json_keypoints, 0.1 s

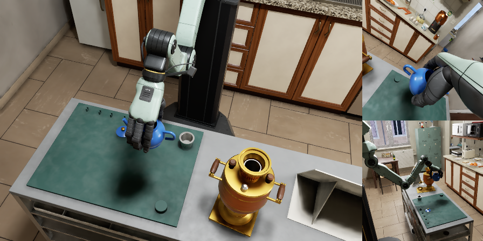R 723 50 307, 0 1 -100, 100 -1 0, 91, tips 19 5 149, 26 116 152, 5 115 150, -17 113 146. Base. Camera 1274 299 1093, -61 -18 -77, -33 94 4
{"arm": {"points": [722.7, 49.2, 426.7, 667.2, 50.6, 306.7, 778.1, 49.2, 306.7], "thumb": [19.4, 5.5, 148.9], "index": [26.1, 115.5, 151.7], "middle": [5.3, 115.5, 150.1], "ring": [-16.6, 112.7, 145.6]}, "base": [0.0, 0.0, 0.000]}

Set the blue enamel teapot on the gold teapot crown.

{"arm": {"points": [728.2, 77.7, 442.1, 680.8, 79.0, 321.9, 776.4, 76.2, 322.3], "thumb": [18.9, 23.5, 148.3], "index": [25.3, 110.5, 152.7], "middle": [5.9, 103.9, 149.8], "ring": [-16.6, 112.5, 145.7]}}
